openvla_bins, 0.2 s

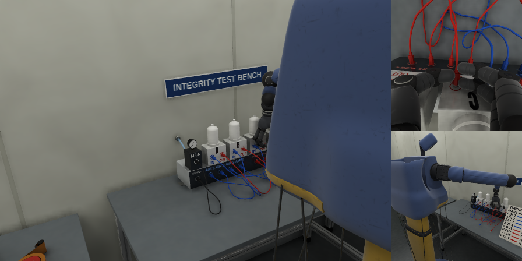R 380 82 1716, 2 93 38, -89 20 -42, 4, tips 0 -15 158, 15 10 160, -15 14 160. Base. Camera 799, -6 -94 -32

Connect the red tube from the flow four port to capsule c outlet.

128 128 129 128 128 128 0 128 128 128 128 128 128 128 128 128 128 128 128
